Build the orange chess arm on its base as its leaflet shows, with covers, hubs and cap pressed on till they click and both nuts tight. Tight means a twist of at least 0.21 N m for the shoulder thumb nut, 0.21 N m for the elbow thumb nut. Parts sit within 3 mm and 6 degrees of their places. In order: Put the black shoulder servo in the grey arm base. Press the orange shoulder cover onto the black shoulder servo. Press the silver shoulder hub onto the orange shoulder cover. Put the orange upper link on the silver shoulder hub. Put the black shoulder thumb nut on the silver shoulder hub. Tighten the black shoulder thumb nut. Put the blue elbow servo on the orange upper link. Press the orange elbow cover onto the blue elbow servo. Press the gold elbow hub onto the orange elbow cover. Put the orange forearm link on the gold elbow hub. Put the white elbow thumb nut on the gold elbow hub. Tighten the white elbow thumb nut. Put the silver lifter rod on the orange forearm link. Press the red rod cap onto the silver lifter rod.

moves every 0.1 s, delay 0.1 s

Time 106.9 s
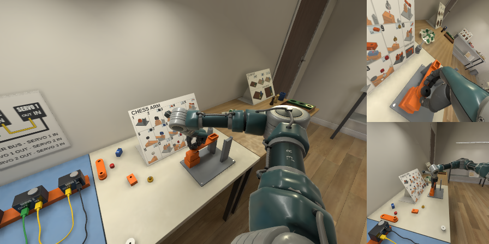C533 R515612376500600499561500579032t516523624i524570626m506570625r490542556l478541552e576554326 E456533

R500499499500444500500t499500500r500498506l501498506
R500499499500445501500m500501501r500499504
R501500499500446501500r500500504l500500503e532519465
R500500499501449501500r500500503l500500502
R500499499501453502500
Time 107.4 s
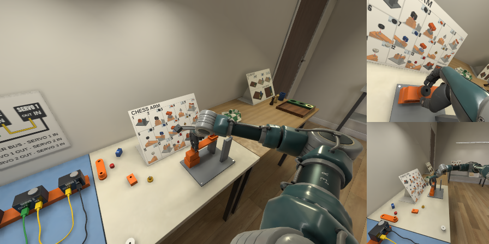C533 R514612376501600499476501597032t515523624i524570626m506571625r490541563l478540557e591561313 E456533

R500499499500457501500r500500502
R500499500499458501500l501500501
R500499500499457501500r500500501
R500499500500456501500
R500499499500455501500
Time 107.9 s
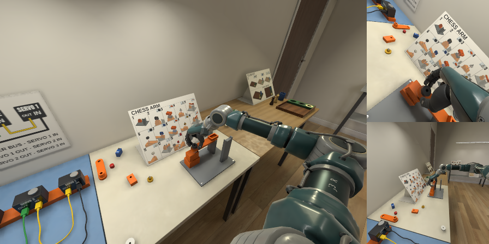C533 R514612376501600499414501550032t515523624i524570626m506571626r490541566l479539559e595563309 E456533

R500499499500454501500
R500499499500450500500
R499499499500446500500
R499499499500444500500
R499499498500444500500e452482534
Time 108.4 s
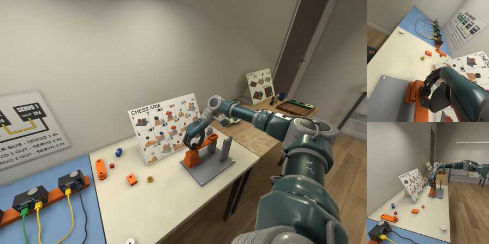C533 R514612376499600500407499463032t515523624i524570626m506571626r490541566l479539559e584557320 E456533

R500499498500444500500
R500498499500444499500
R500500498500444499500
R500499498500444499500e459493516
R501499498500444498500
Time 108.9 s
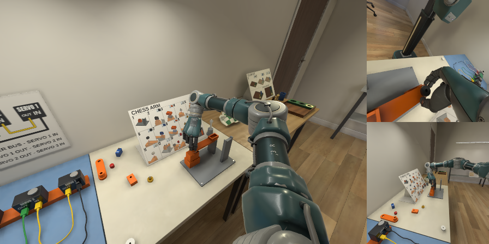C533 R514612376498600499481499402032t515523624i524570626m506571626r490541566l479539559e561551334 E456533

R500499498500446498500
R500500498500464498500
R501500498500485499500
hold
R501499499
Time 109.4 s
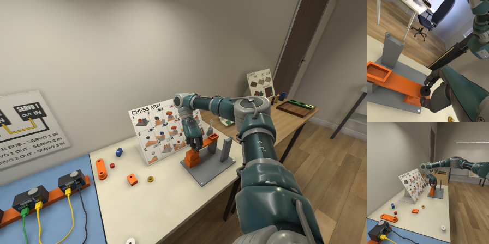C533 R514612375499600498543499410032t515523624i524570626m506571626r490541566l479539559e551549337 E456533

Rt500503500i500497500m500497500
R500499499501502499500t500505500i500494500m500494500
R500499498501504500500t500505500i500494500
R500499498500505500500t500505500i500495500m500495500
R500500498500505500500t500504499i499497499m500498499
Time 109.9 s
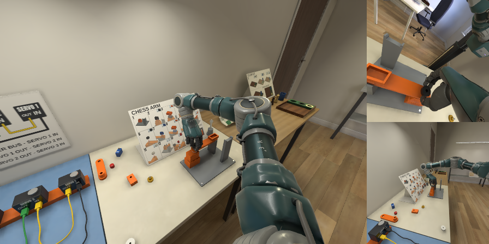C533 R514612375499600499539499408025t515526625i524566626m506566626r490541566l479539559e552549337 E456533

R500500499501509500500t501510497i499496498m500496498r500500498l500500498
R500500499501515500500t502516496i499494498m499494497r500500497e502498499
R501499498500529500500t502514496i499493498r500500497l501500497
R500499498500544500500t502514496i499492498m500493497r500500497
R501500499500552500500r500500497l501500498
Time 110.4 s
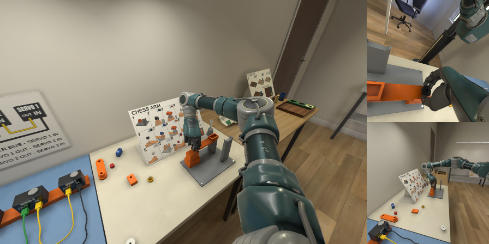C533 R514612375500600499497499400022t515528624i524565625m506565625r490540562l479539556e556550336 E456533

R501499499501554500500r500500497l500500498
R500499498501554500500e541505480
R500499498501554501500r500501497l500500498
R500499498500554501500
R501499499500555501500m499493498r500501497l500501498
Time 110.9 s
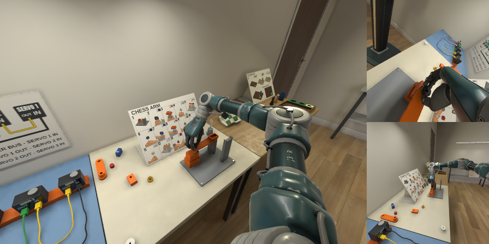C533 R514612376500600499415500447022t515528624i524565625m507565625r490541558l479540553e577554326 E456533

R500499499501555500500
R500499498501554500500
R500499498501550500500t503514497r500501499l500501499
R500499499502547500500e520512476
R500499499502545500500
